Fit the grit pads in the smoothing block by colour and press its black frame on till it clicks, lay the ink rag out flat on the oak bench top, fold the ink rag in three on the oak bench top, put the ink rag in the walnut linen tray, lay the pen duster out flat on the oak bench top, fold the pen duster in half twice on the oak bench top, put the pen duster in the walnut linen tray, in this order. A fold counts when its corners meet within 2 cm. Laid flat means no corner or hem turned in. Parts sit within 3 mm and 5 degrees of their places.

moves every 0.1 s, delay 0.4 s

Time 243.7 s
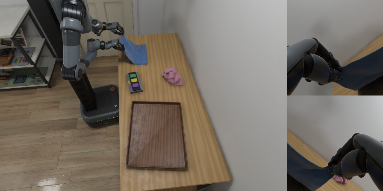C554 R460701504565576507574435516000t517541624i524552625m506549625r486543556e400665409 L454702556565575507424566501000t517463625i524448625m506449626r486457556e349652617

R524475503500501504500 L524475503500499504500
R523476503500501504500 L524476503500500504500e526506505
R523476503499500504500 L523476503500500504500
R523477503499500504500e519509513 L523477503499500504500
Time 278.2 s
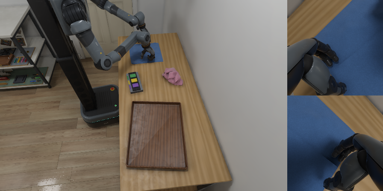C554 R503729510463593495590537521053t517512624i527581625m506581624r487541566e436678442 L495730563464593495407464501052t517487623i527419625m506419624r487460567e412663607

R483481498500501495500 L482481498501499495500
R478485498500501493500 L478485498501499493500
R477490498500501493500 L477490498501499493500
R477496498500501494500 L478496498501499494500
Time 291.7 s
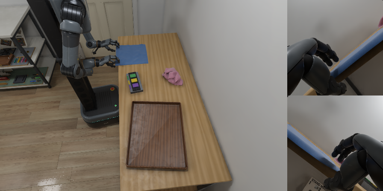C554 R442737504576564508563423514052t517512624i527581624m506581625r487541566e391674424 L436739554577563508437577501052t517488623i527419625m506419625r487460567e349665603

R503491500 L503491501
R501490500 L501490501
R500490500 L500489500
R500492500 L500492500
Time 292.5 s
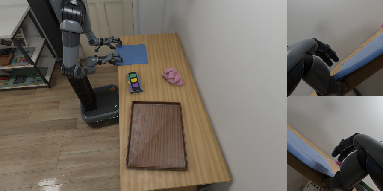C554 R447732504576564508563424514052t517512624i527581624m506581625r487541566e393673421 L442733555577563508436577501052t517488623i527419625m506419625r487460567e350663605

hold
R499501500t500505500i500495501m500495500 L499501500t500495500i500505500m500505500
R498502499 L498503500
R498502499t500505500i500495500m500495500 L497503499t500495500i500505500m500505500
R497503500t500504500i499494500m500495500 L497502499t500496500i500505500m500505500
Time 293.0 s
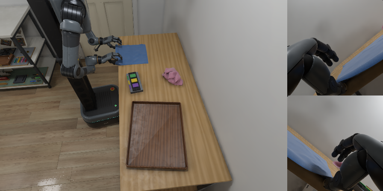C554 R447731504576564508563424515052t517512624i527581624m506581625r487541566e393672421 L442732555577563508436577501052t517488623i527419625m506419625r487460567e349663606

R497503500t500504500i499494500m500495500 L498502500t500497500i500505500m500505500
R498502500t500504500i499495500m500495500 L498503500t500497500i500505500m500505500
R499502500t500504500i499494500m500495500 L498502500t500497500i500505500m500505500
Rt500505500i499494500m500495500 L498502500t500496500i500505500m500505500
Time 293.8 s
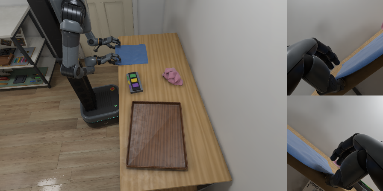C554 R445732504576564508563423514032t517521624i526569625m506570625r487541566e392673422 L440734554577563508436577501033t517480623i526430625m506430625r487460567e349663605

Rt500506500i499493500m500495500 Lt500496500i500505500m500506500
Rt500506500i499493500m500495500 Lt500496500i500505500m500506500
Rt500506500i499493500m500495500 Lt500496500i500505500m500506500
Rt500507500i499493499m500495500 Lt500496500i500505500m500506500
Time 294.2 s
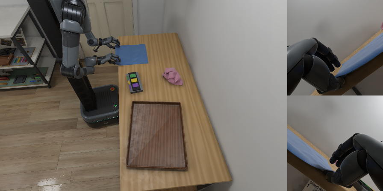C554 R445732504576564508563423514019t517527624i525562625m506563625r487541566e392673422 L440734554577563508436577501023t517475623i525436625m506436625r487460567e349663605

Rt500507499i499494498m500495500 Lt500496500i499505500m500506500
Rt500508499m500495500 Lt500496500i499506500m500506499
Rt500509499m500494500 Lt500496500i499506499m500506499
Rt501503499m500494499 Lt500495500i499506499
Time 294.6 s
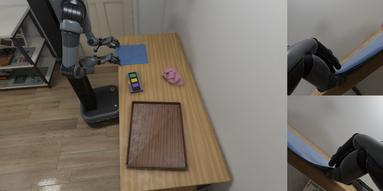C554 R445732504576564508563424514007t517532624i524554626m506557625r487541566e392673422 L440734554577563508436577501012t517471623i524442625m506443625r487460567e349663605

Rt502516495i499492497m500493496r500500499 Lt500495500m500502500
Rt504528488i499485494m500488492r500500497 Lt500494500
Rt505536483i498481492m500485490 Lt500496499i500502499
Rr500500497 Lt501485495i499508497m500508496r500500499
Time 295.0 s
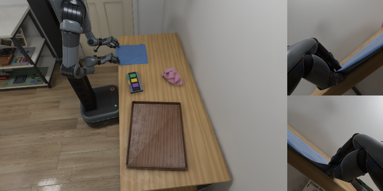C554 R445732504576564508563424514000t516536625i524551625m506552626r487541566e392673422 L440734554577563508436577501000t517467624i524449625m506451625r487460567e349663605

Rr500500497 Lt503474489i499514494m500513492r500500497
Lt504466485i499518492m500516490
Rr500500497 Lr500500497
Lr500500497
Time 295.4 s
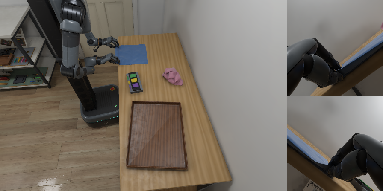C554 R445732504576564508563423514000t517537624i524550625m506550624r487541564e392673422 L440734554577563508436577501000t517466624i524449625m506451625r487460567e349663605

Rr500501497 Lr500500497
Lr500500497
Rr500501498 Lr500500497
Rr500501498
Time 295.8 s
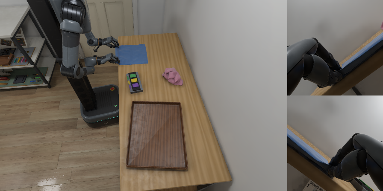C554 R445732504576564508563423514000t517537624i524550625m506550624r487541560e392673422 L440734554577563508436577501000t516464624i524450625m506452625r487460563e349663605

Lr500499498
hold
Lr500499499
Lr500499499
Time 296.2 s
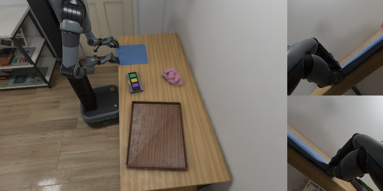C554 R445732504576564508563423514000t517537624i524550625m506550624r487542557e392673422 L440734554577563508436577501000t516464624i524450625m506452625r487460559e349663605

Lr500499499
Lr500499499
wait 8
L501499500
R501499500500500501500 L502498500500500501500
R502498500500500502500 L502497500
R502496500499500502500 L502496500500500502500t505468485
R502494500499500503500 L502494500500500503500
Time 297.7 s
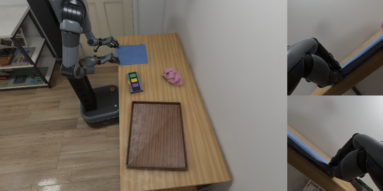C554 R445732504576564508563423514000t517537624i524550625m506550624r486543556e392673422 L440734554577563508436577501000t516464624i524450625m506452625r486457556e349663605

R504492500500500504500 L504492501500500505500
R506491500499500506500 L505490501500500506500
R507489500499500507500 L507489501499500506500
R508488500499500507500 L508488501499501507500
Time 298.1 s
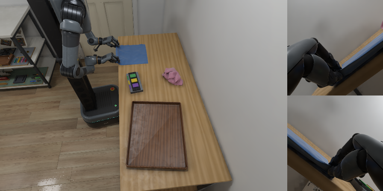C554 R446731504575566507565425515000t517537624i524550625m506550624r486543556e392672421 L441732554575565508434575501000t516464624i524450625m506452625r486457556e349662606

R509487500499499507500 L509487501499501508500
R510486501499499508500 L510487500500500508500
R511486501500500508500 L511487501500500508500
R511487500499500508500 L512487501499500508500
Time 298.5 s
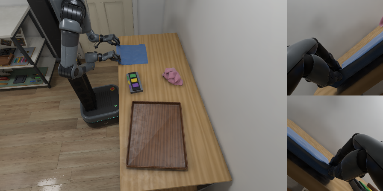C554 R448727504568573507572432516000t517537624i524550625m506550624r486543556e391670418 L443728555569572507428569501000t516464624i524450625m506452625r486457556e347660608

R512488500499500508500 L513487501499500508500
R513488501499500508500 L513488500499500509500
R513489501499500509500 L513489501500500509500
R513489501499500509500 L513489502500500508500
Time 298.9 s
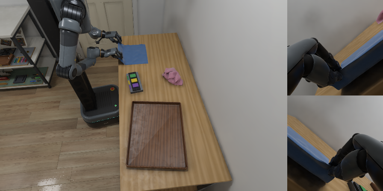C554 R452722505559581506579441517000t517537624i524550625m506550624r486543556e391667414 L447723555560580506420560501000t516464624i524450625m506452625r486457556e345657609

R514490501499500508500 L514489502499500508500
R515490501499500508500 L515490502499500508500
R516490500499500508500 L516491502500500508500
R516490501499500509500e508506505 L516491501500500509500
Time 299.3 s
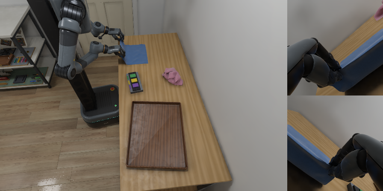C554 R458717505548588505586452519000t517537624i524550625m506550624r486543556e390667414 L452719556549587505413549500000t516464624i524450625m506452625r486457556e344657608

R516491501499500509500 L516491501499500509500
R516493501499500508500t505534484 L516492501499500509500
R516494501499500508500 L516494502500500509500
R516495502499500508500 L516496502500500509500
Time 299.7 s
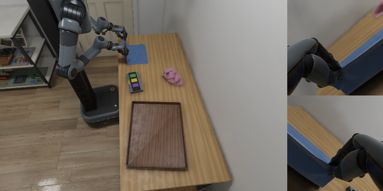C554 R464713505536593504591464519000t516537624i524550625m506550624r486543556e390668415 L458714556538593503407538499000t516463624i524449625m506452625r486457556e348660609

R516497501499500509500 L516498502499500508500
R516500501499500509500 L516499501499500508500
R516502501498500508500 L515502501499501509500
R515504501499500508500 L515504501499501509500
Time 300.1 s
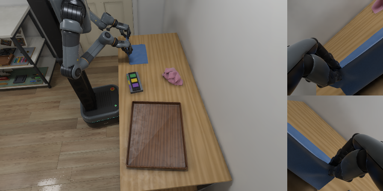C554 R470711506524597502595476520000t517537624i524550625m506550624r486543556e395671419 L464712557525597502403525499000t516463624i524449625m506452625r486457556e358663611

R515506502499500508500 L515506502499500509500
R515508501499500509500 L516508502500500508500
R515509501499500509500 L516508501500500508500
R515509501499499508500 L515509501499500509500
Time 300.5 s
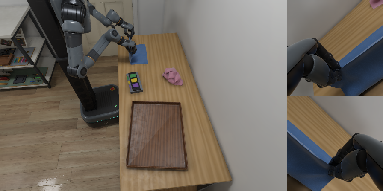C554 R476711507511599501597489521000t516537624i524550625m506550624r486543556e401675423 L471712557512599500401512500000t516463624i524449625m506452625r486457556e369665613

R515509501499499508500 L515509502499500509500
R516509500499500509500 L515508502499500508500
R515509500499500509500 L515508502499500508500
R514509501499500508500e519501507 L515509502499501508500
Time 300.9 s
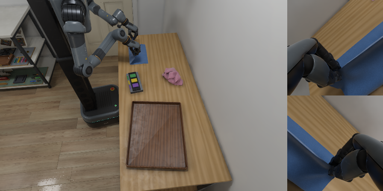C554 R482715508498600499598502521000t516537624i524550625m506550624r486543556e408678428 L477716558499600499400499500000t516463624i524449625m506452625r486457556e380666613

R514509500499500508500 L514509501499501508500
R514510500499500508500 L513510501499500509500
R513510501500500508500 L513510501499500509500
R513510501499500508500 L513510502499500508500
